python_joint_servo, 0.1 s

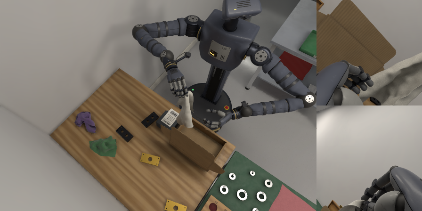R joints 98 45 -78 113 42 -22 66, 558 15 502, 45 69 -56, 45 37 81, 0, tips 15 43 124, 21 54 126, 3 48 126, -13 47 122, -28 49 109. L joints 47 75 -72 128 128 15 28, 491 138 272, 21 -97 -8, -98 -21 0, 45, tips 15 -17 125, 21 -77 126, 4 -77 125, -12 -77 122, -28 -79 109. Torso joints 729. Base. Camera 1016 226 1386, -34 -29 -89, -56 82 -5
right.servo_j([1.710, 0.782, -1.364, 1.970, 0.737, -0.385, 1.149])
right.gripper.move(0.000)
right.move_thumb(0.015, 0.043, 0.124)
right.move_index(0.021, 0.054, 0.126)
right.move_middle(0.003, 0.048, 0.126)
right.move_ring(-0.013, 0.047, 0.122)
right.move_little(-0.028, 0.049, 0.109)
left.servo_j([0.827, 1.301, -1.250, 2.227, 2.231, 0.260, 0.492])
left.gripper.move(0.045)
left.move_thumb(0.015, -0.017, 0.125)
left.move_index(0.021, -0.077, 0.126)
left.move_middle(0.004, -0.077, 0.125)
left.move_ring(-0.012, -0.077, 0.122)
left.move_little(-0.028, -0.079, 0.109)
torso.move(0.729)
base.move(0.000, 0.000, 0.000)

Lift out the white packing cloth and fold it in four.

right.servo_j([1.793, 0.788, -1.479, 1.912, 0.875, -0.234, 1.057])
right.move_thumb(0.018, 0.067, 0.113)
right.move_index(0.020, 0.039, 0.120)
right.move_middle(0.005, 0.040, 0.122)
left.servo_j([0.816, 1.276, -1.238, 2.208, 2.201, 0.235, 0.511])
left.gripper.move(0.044)
left.move_index(0.021, -0.077, 0.125)
left.move_ring(-0.012, -0.077, 0.121)
left.move_little(-0.028, -0.080, 0.109)
